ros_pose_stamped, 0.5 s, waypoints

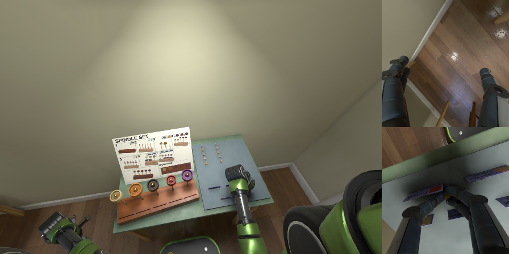R 354 -325 835, 0 0 -100, 20 98 0, 0, tips 0 -9 146, 12 9 147, -12 8 146. L 322 558 741, 30 29 -91, -71 -57 -42, 126, tips 0 75 145, 12 -74 147, -12 -74 147. Base. Head -9 49. Camera 109 -11 1716, 65 -10 -75, -15 -99 0
right_pose: {position: {x: 0.3540, y: -0.3253, z: 0.8355}, orientation: {x: 0.099, y: 0.995, z: 0.001, w: 0.001}}
right_gripper: {position: 0.0002}
right_thumb: {thumb_x: 0.0000, thumb_y: -0.0089, thumb_z: 0.1457}
right_index: {index_x: 0.0115, index_y: 0.0088, index_z: 0.1469}
right_middle: {middle_x: -0.0115, middle_y: 0.0079, middle_z: 0.1464}
left_pose: {position: {x: 0.3221, y: 0.5580, z: 0.7406}, orientation: {x: -0.883, y: 0.417, z: -0.075, w: 0.200}}
left_gripper: {position: 0.1261}
left_thumb: {thumb_x: 0.0000, thumb_y: 0.0752, thumb_z: 0.1454}
left_index: {index_x: 0.0115, index_y: -0.0741, index_z: 0.1465}
left_middle: {middle_x: -0.0115, middle_y: -0.0741, middle_z: 0.1465}
base: {forward: 0.0000, left: 0.0000, turn_left: 0.000}
head: {pan: -0.152, tilt: 0.850}

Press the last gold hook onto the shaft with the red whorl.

right_pose: {position: {x: 0.3544, y: -0.3253, z: 0.8450}, orientation: {x: 0.099, y: 0.995, z: 0.001, w: 0.001}}
right_gripper: {position: 0.0000}
right_thumb: {thumb_x: 0.0000, thumb_y: -0.0054, thumb_z: 0.1444}
right_index: {index_x: 0.0115, index_y: 0.0061, index_z: 0.1460}
right_middle: {middle_x: -0.0115, middle_y: 0.0061, middle_z: 0.1458}
left_pose: {position: {x: 0.3221, y: 0.5575, z: 0.7411}, orientation: {x: -0.882, y: 0.419, z: -0.075, w: 0.202}}
base: {forward: 0.0000, left: 0.0001, turn_left: 0.000}
